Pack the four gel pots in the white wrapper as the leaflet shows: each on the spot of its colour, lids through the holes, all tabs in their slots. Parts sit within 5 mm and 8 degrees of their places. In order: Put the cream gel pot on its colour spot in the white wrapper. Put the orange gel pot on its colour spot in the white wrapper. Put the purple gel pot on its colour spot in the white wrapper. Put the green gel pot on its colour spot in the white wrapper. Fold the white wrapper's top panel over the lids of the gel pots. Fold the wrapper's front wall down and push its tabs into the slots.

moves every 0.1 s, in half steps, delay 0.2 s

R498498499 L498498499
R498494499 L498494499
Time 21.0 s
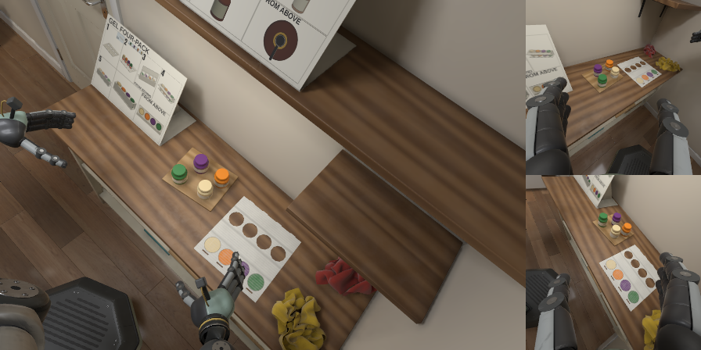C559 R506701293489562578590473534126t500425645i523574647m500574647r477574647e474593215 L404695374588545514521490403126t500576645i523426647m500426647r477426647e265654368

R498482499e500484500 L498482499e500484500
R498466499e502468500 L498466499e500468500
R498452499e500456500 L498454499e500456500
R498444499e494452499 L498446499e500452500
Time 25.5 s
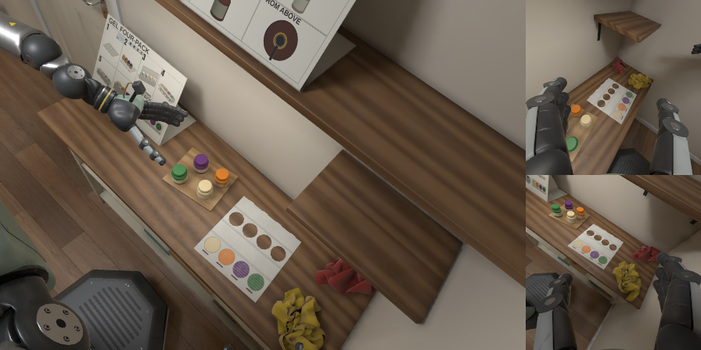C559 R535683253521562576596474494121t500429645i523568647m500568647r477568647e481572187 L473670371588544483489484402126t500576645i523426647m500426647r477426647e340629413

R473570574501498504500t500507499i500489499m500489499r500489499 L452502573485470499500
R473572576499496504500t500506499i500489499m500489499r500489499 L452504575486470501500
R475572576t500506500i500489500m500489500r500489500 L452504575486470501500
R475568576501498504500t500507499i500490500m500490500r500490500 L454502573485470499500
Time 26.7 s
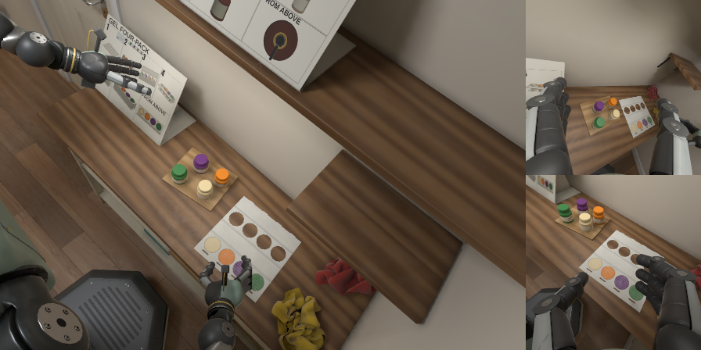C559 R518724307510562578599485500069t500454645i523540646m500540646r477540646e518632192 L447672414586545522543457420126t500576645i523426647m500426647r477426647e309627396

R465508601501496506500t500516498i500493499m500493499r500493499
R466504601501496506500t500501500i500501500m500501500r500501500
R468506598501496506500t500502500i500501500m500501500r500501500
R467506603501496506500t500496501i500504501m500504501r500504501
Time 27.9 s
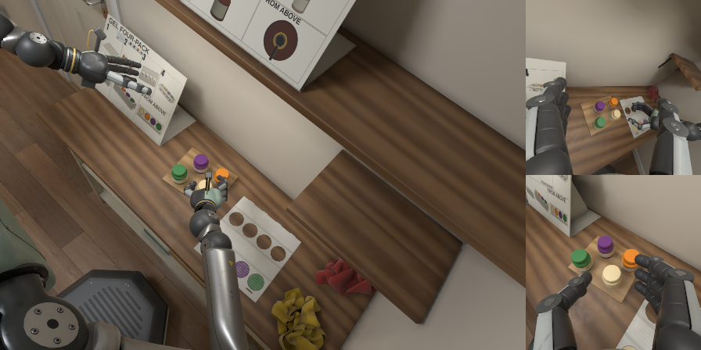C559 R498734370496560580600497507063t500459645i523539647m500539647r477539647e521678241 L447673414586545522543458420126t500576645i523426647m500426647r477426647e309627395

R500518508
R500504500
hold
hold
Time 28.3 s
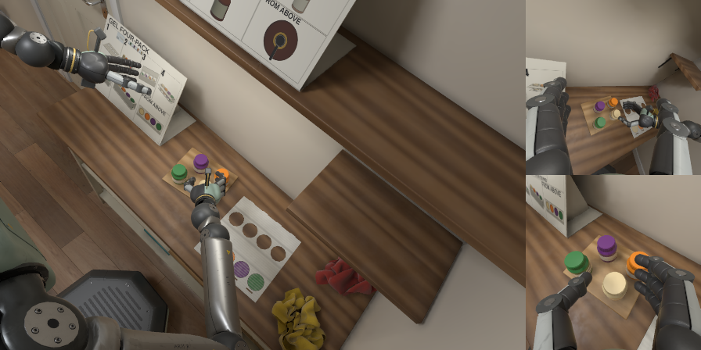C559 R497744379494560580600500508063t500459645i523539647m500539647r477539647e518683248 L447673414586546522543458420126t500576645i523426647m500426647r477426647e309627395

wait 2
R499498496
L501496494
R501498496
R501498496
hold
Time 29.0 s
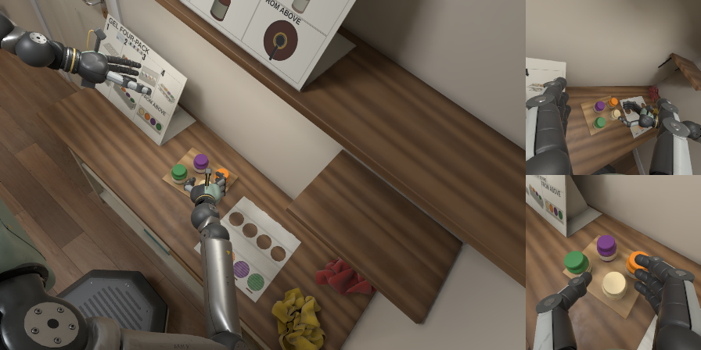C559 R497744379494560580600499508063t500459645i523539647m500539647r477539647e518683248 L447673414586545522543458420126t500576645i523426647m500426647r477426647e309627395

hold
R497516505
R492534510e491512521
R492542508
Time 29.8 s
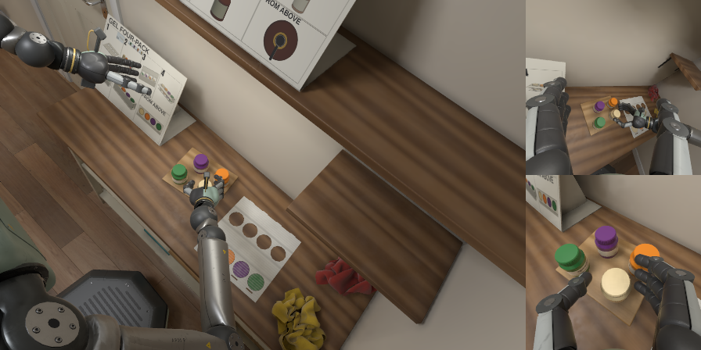C559 R496754380494560580600499508063t500459645i523539647m500539647r477539647e515686251 L447672414586545522543458420126t500576645i523426647m500426647r477426647e309627395

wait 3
Rt500504500i500497500m500497500r500497500
Rt500507500i500493500m500493500r500493500
Rt500510500i500490500m500490500r500490500
Rt500512500i500489500m500489500r500489500
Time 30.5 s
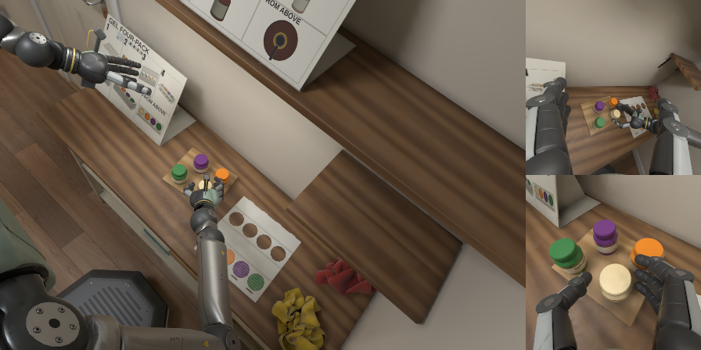C559 R496757380494560580600499508062t500459645i523539647m500539646r477539646e513688252 L447672414586545522543458420126t500576645i523426647m500426647r477426647e309627395

Rt500502500i500501500m500501500r500500499
Rt500504498i500501499m500501499r500500499
Rt500509497i500499499m500499499r500496499
Rt500511497i500496499m500496499
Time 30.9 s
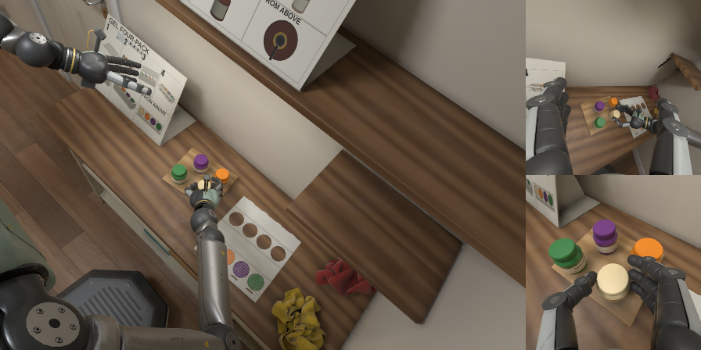C559 R496757380494560580600499508044t500468645i523529647m500530647r477532647e513688252 L447672414586545522543458420126t500576645i523426647m500426647r477426647e309627395

R500486498t500513497i500492499m500492499r500490499
R500464498m500491499r500488499
R503438495i500495500m500490499r500487498e522476491
R504420489t500512498i500497500e529468485
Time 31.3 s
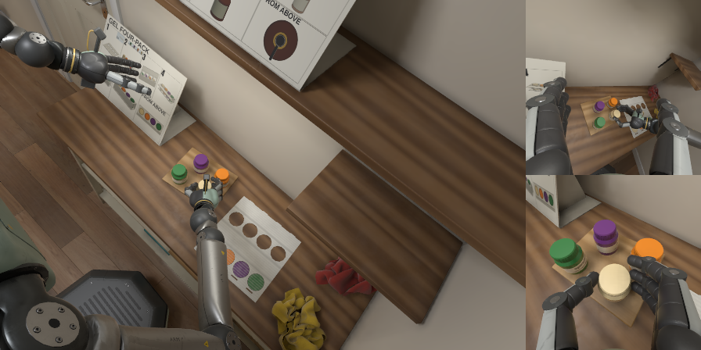C559 R496756380494560580600499508042t500471644i523527645m500531646r477533646e514688252 L447672414586545522543458420126t500576645i523426647m500426647r477426647e309627395

R509420469t500513497m500490498e529466468
R515436441i500498500e528464444
R521458417e523460425
R525482406e514462414
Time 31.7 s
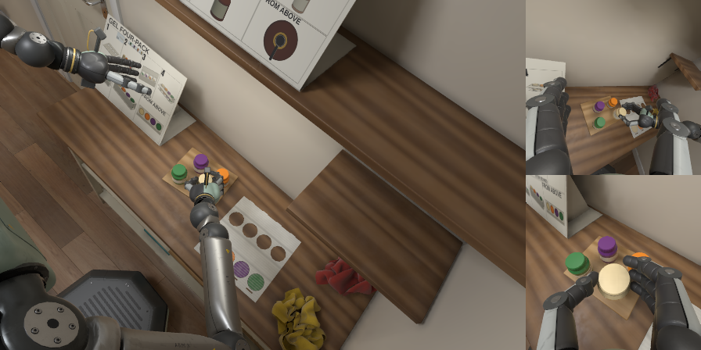C559 R497741378494560580600499508041t500471644i523522645m500530647r477532647e519682247 L447672414586545522543458420126t500576645i523426647m500426647r477426647e309627395

R527494397e509458409
R526500395500498502500
R525502397
R524506402
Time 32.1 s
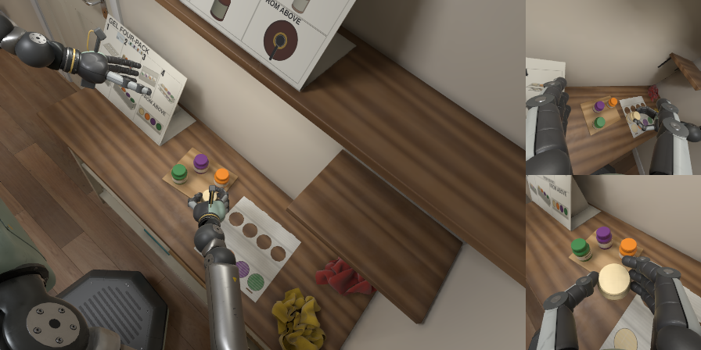C559 R502736358494560580600499508041t500471644i523521645m500530647r477532647e523673228 L447672414586545522543458420126t500576645i523426647m500426647r477426647e309627395

R521524417
R514548445
R506556472
R502550489
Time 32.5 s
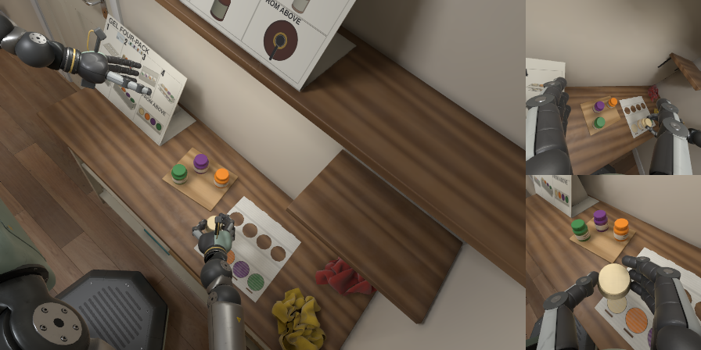C559 R507738338493560580600500509041t500471644i523521645m500530647r477532647e522663212 L447672413586545522543458420126t500576645i523426647m500426647r477426647e309627395

R500532498
R498514499
hold
hold
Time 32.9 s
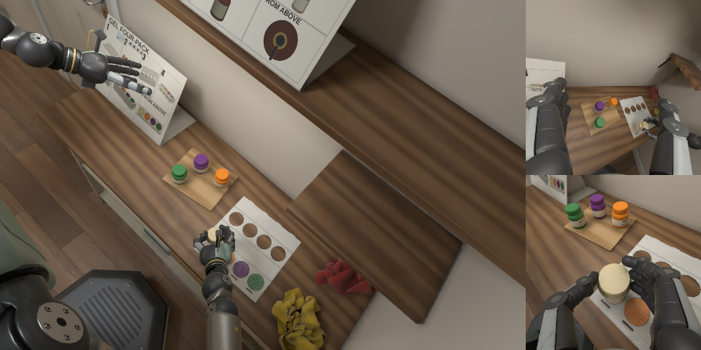C559 R508749334493559580600500509041t500471644i523521645m500530647r477532647e520667212 L447672414586546522543458420126t500576645i523426647m500426647r477426647e309627396

hold
R498512499
R496526499
R494530499e497516513
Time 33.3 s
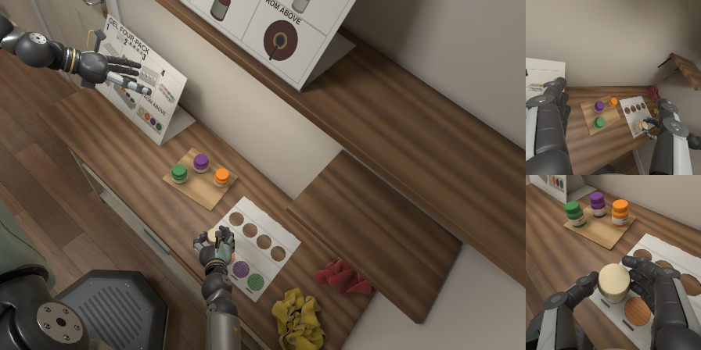C559 R508749334493560580600500509041t500471644i523521645m500530647r477532647e519667212 L447672413586545522543458420126t500576645i523426647m500426647r477426647e309627396

R498528499e499512513
R498524499
R497520497
hold
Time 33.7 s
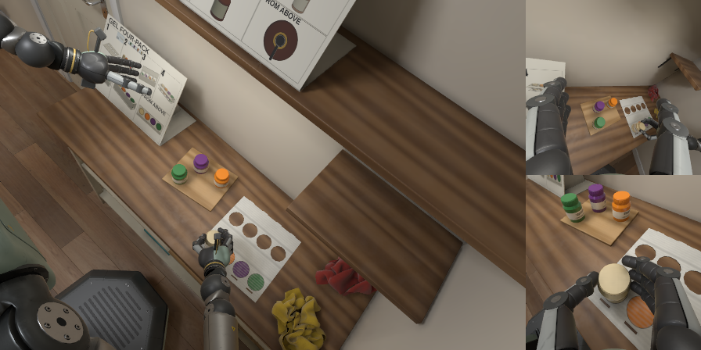C559 R507756334493560580600500509041t500471644i523521645m500530647r477532647e519670214 L447672414586546522543458420126t500576645i523426647m500426647r477426647e309627396

R499504496
hold
hold
Rt500509498m500493499r500491498
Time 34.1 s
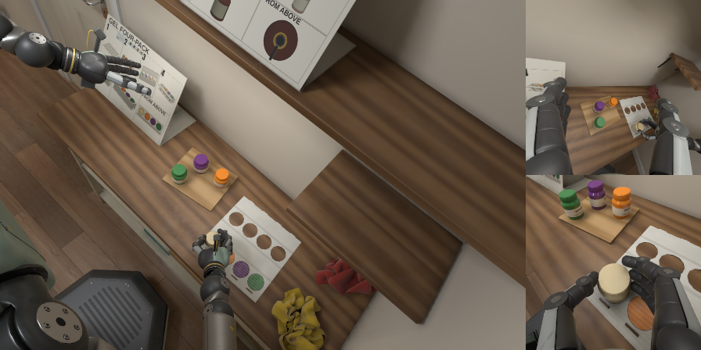C559 R507758334493559580600500509041t500471644i523521645m500530647r477532647e518672215 L447672414586545522543458420126t500576645i523426647m500426647r477426647e309627396

Rt500503500m500498500r500497500
R499504494t500499500m500501500r500501500
Ri500501500
Ri500502500m500501500r500501500
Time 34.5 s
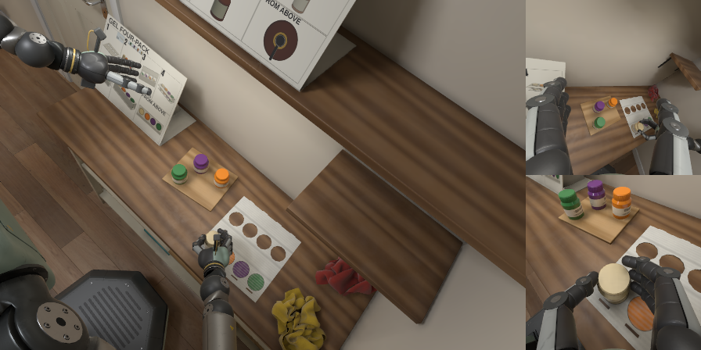C559 R507758335493559580600500509042t500470645i523521645m500530647r477532647e518672215 L447672414586545522543458420126t500576645i523426647m500426647r477426647e309627396

Rt500500499m500501500r500501500
Rt500498500i500504500m500503500r500503500
R500500498t500493500i500510501m500507500r500506500
Rt500489500i500515501m500509500r500508500
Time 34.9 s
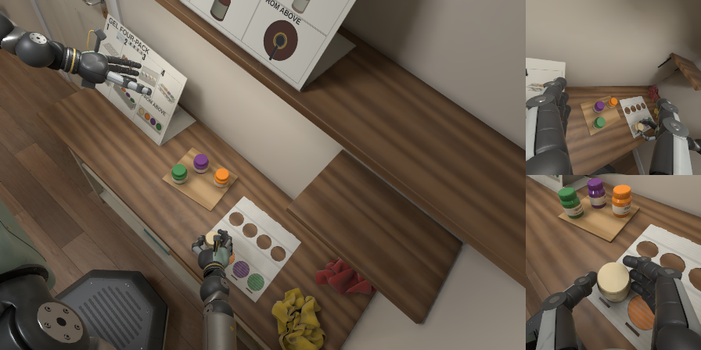C559 R507759334493560580600500509045t500468644i523523645m500531647r477534647e518672215 L447672414586546522543458420126t500576645i523426647m500426647r477426647e309628396

Rt500491500i500513501m500506500r500506500
Rt500495501r500502500
Rt500499500i500504500r500499500
R500494498
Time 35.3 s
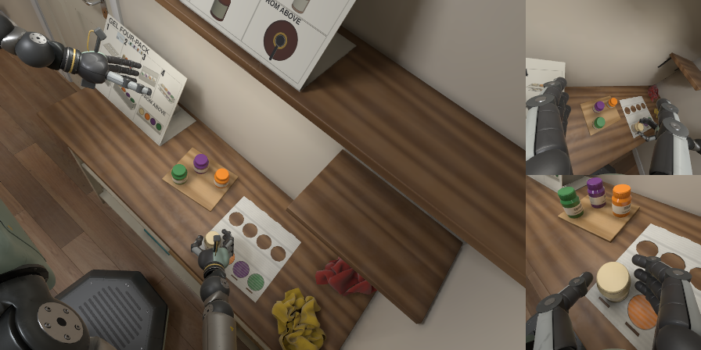C559 R507759334493560580600500509062t500459645i523537646m500539647r477541647e518672215 L447672414586545522543458420126t500576645i523426647m500426647r477426647e309627396

R499476496
R501456496
R502436500
R500426510
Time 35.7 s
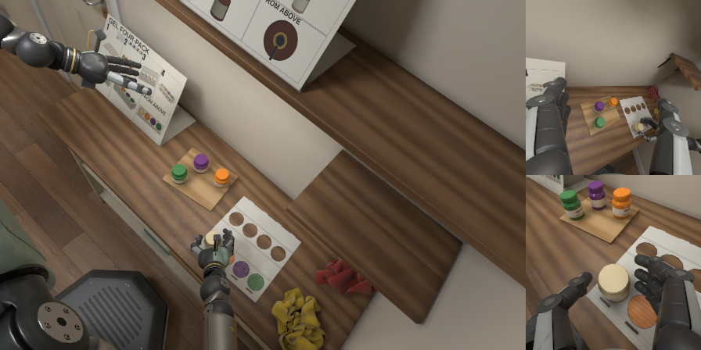C559 R507756334493560580600500509062t500459645i523539646m500539647r477540647e518671214 L447672414586545522543458420126t500576645i523426647m500426647r477426647e309627396

R502444541
R503464573
R504486594500502500500e511536571
R503496600
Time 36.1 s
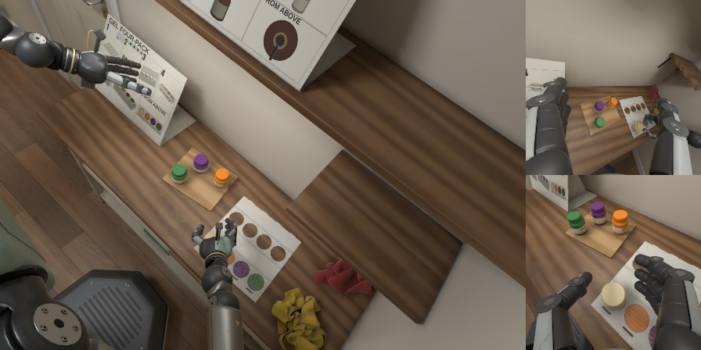C559 R508744338493560580600500509062t500459645i523539646m500539647r477540647e521666213 L447672413586545522543458420126t500576645i523426647m500426647r477426647e309627396

R503502600
R501500598502500500500
R500500597
R502502596
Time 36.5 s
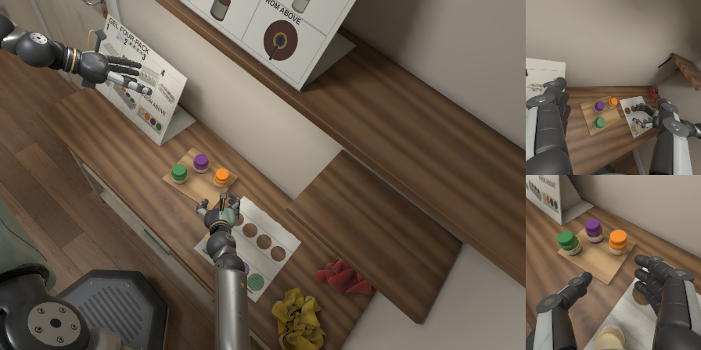C559 R509743362494559580600500508062t500459645i523539646m500539647r477540647e522674230 L447672414586546522543458420126t500576645i523426647m500426647r477426647e309628396

R503502592500502500500e491516593
R504500583e491508584
R503498563e491506566
R500500541e490506546
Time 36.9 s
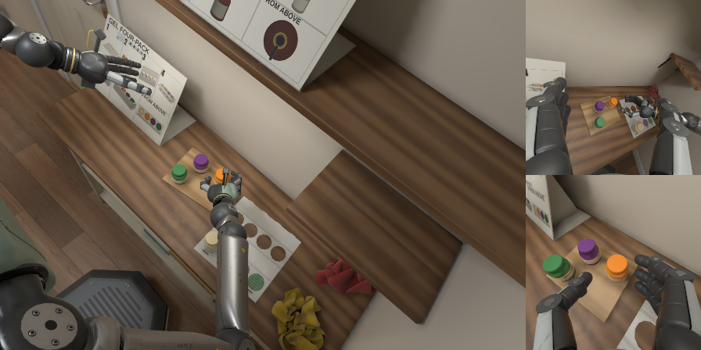C559 R510743383494559581600500507062t500459645i523539646m500539647r477540647e520680249 L447672414586545522543458420126t500576645i523426647m500426647r477426647e309627395

R500500516e495502522
hold
hold
hold
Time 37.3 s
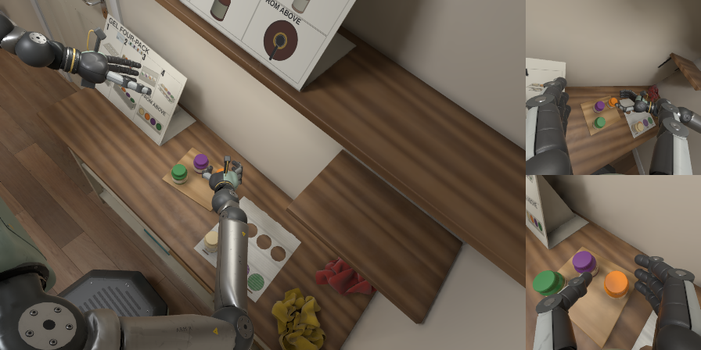C559 R510744391494559581600500507062t500459645i523539646m500539647r477540647e519681260 L447672414586545522543458420126t500576645i523426647m500426647r477426647e309627395

R499516506
R499534515
R498544511
R499544504
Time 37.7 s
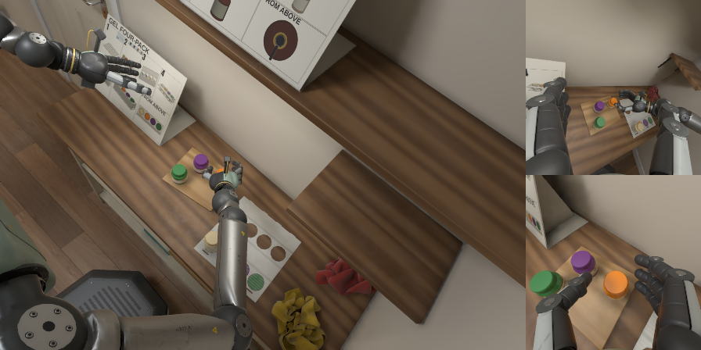C559 R510746392494559581600500507062t500459645i523539646m500539647r477540647e518682261 L447672414586545522543458420126t500576645i523426647m500426647r477426647e309627395

R500538498
R499528496
R501514496
hold
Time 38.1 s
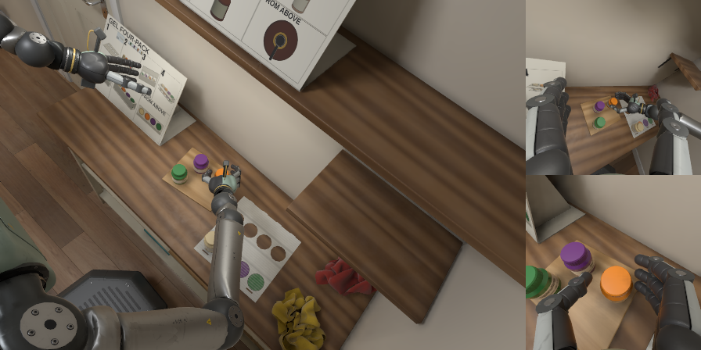C559 R510755394494559581600500507062t500459645i523539646m500539647r477540647e514685264 L447672414586545522543458420126t500576645i523426647m500426647r477426647e309627395

hold
Rt500502500i500498500m500498500r500498500
Rt500505500i500495500m500495500r500495500
Rt500509500i500491500m500491500r500491500
R500498498t500511500i500489500m500489500r500489500
Rt500501500i500501500m500500499r500499500
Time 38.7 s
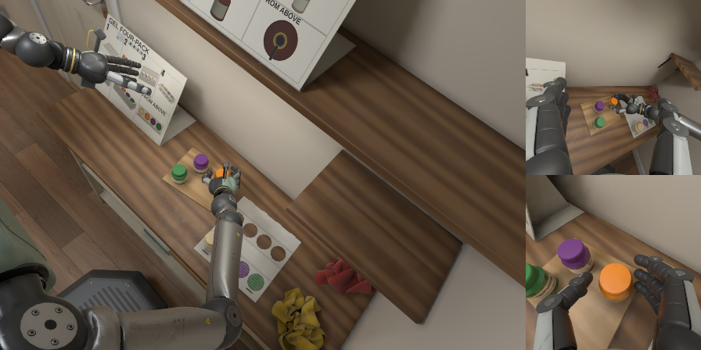C559 R510757394494559581600500507059t500461645i523537646m500538647r477538647e513686265 L447672414586545522543458420126t500576645i523426647m500426647r477426647e309627395

Rt500501500i500502500m500501500r500500499
Rt500506498i500500499m500500499r500498498
Rt500516496i500491498m500491498r500490498
Ri500491499m500491499
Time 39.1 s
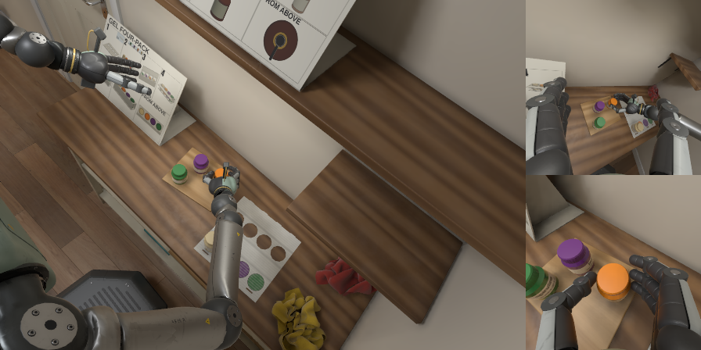C559 R510757394494559581600500507048t500466645i523533646m500532646r477534647e513686265 L447672414586545522543458420126t500576645i523426647m500426647r477426647e309627395

Ri500493499m500492499r500489498
R500494498t500512497i500496500m500491499r500488498
R500474498i500497500e512488497
R501450496t500513497r500488498e520480491
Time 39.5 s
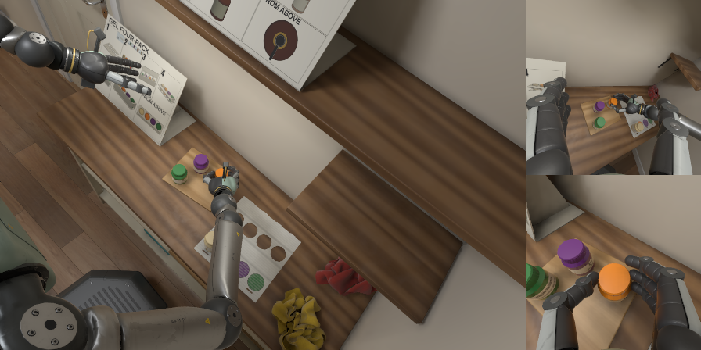C559 R510757394494559581600500507041t500471644i523524645m500530646r477533646e513686265 L447672414586545522543458420126t500576645i523426647m500426647r477426647e309627395

R504428491e526476481
R503418479e530472470
R507426453e531472449
R513446425e527472426
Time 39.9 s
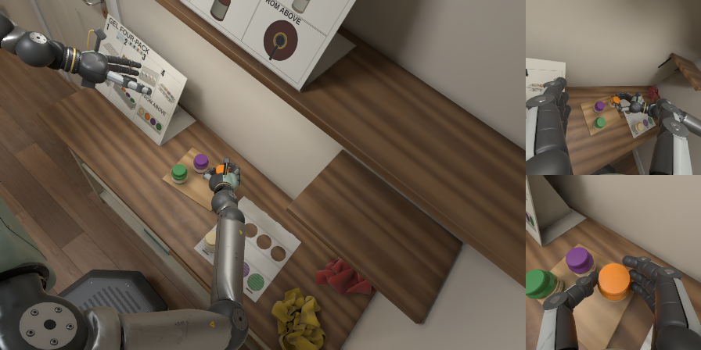C559 R510750393495559580600500507041t500471644i523522645m500530646r477532646e517683262 L447672414586545522543458420126t500576645i523426647m500426647r477426647e309628395

R518474403e520476411
R520490394e515474406
R517500391e510470405
R518498393e506466406
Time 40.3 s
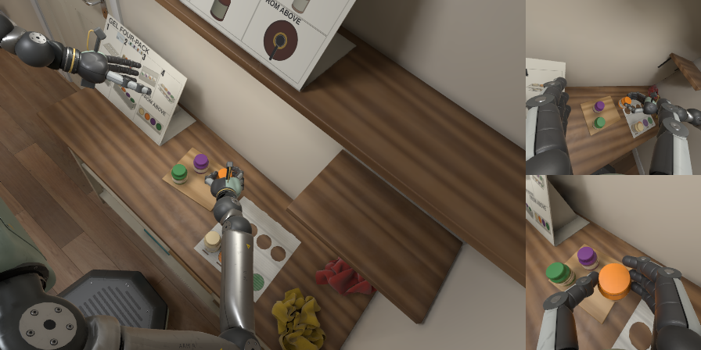C559 R512736379495559581600500507041t500471644i523522645m500530646r477533646e523677247 L447672414586545522543458420126t500576645i523426647m500426647r477426647e309627395

R518498393e502460407
R520498393e499454412
R520498393502500500500e495448417
R517502391e492444422
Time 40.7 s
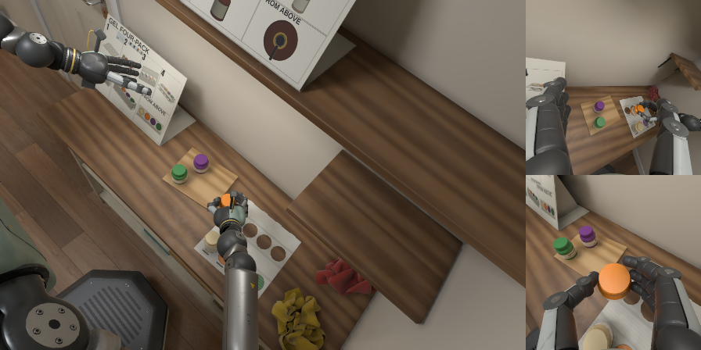C559 R516736356495559580600500507041t500471644i523522645m500530646r477533646e524669226 L447672414586546522543458420126t500576645i523426647m500426647r477426647e309628395

R516504395
R516512402
R508534428
R500556459
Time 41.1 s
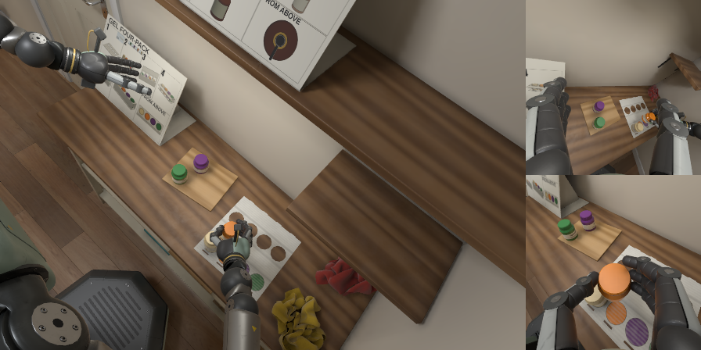C559 R520737333495559581600500507041t500471644i523522645m500530647r477533646e522657208 L447672413586545522543458420126t500576645i523426647m500426647r477426647e309627396

R498556484
R497542497t500512497m500490498
R496524501
hold
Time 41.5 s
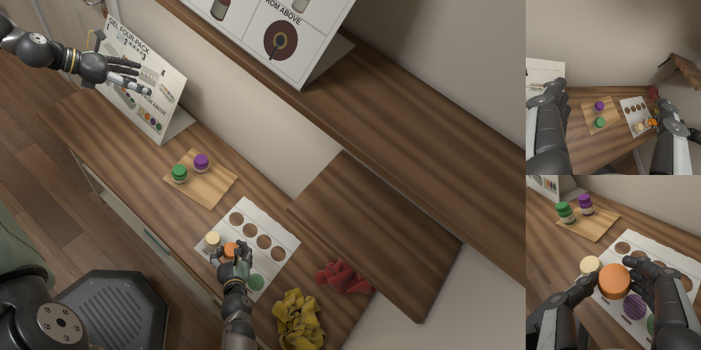C559 R521746322494558581600500507041t500471644i523522645m500530647r477533646e520657204 L447672413586546522543458420126t500576645i523426647m500426647r477426647e309627396

hold
hold
hold
hold
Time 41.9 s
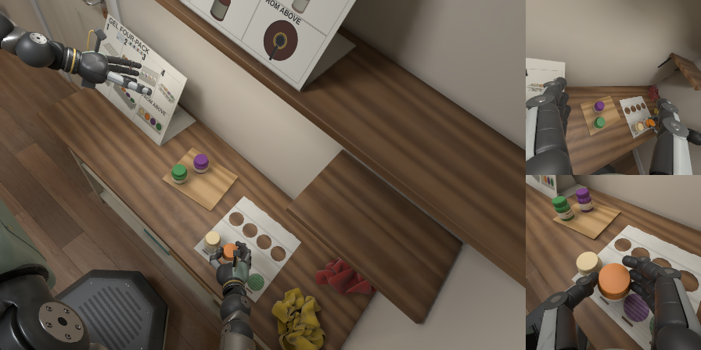C559 R521750322495558581600500507041t500471644i523522645m500530647r477532646e520659205 L447672414586546522543458420126t500576645i523426647m500426647r477426647e309627396

hold
R498498500
hold
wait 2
R497510503
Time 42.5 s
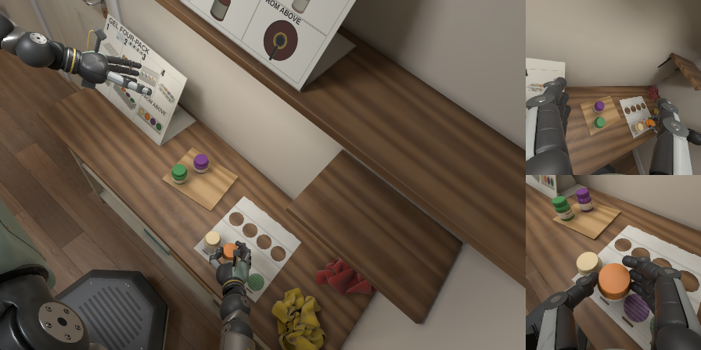C559 R521750323495558581600500507041t500471644i523522645m500530647r477532646e520659205 L447672414586546522543458420126t500576645i523426647m500426647r477426647e309627396

R493524506
R493532506
R495530503
R496524501
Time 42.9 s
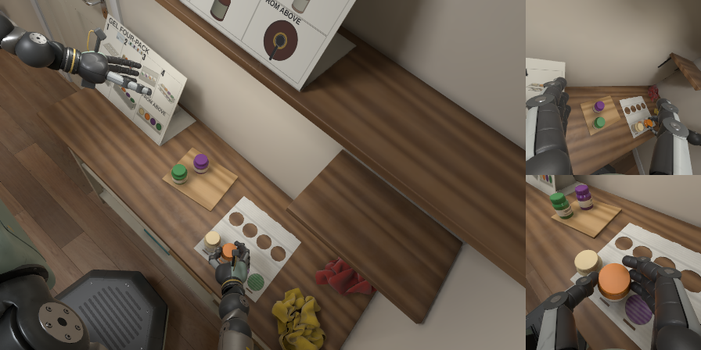C559 R520753324495558581600500507041t500471644i523522645m500530647r477532646e519662207 L447672414586546522543458420126t500576645i523426647m500426647r477426647e309627396

R496518501
R500510498
hold
hold
